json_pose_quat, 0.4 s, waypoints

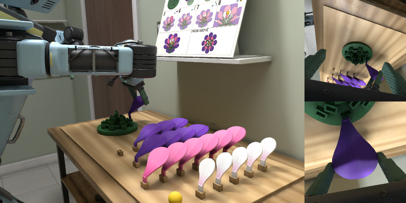R 562 -20 122, 42 8 -90, -2 100 8, 82. L 401 203 225, 2 -44 -90, 100 8 -2, 110. Base. Camera 4 -1014 351, 52 83 -21, 84 -53 -4
{"right": {"position": [0.562, -0.020, 0.122], "rotation": [0.215, 0.001, 0.976, 0.040], "gripper": 0.082}, "left": {"position": [0.401, 0.203, 0.225], "rotation": [0.162, 0.658, 0.717, -0.161], "gripper": 0.110}, "base": [0.000, 0.000, 0.000]}

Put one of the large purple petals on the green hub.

{"right": {"position": [0.579, -0.014, 0.096], "rotation": [0.111, -0.001, 0.994, -0.004], "gripper": 0.072}}
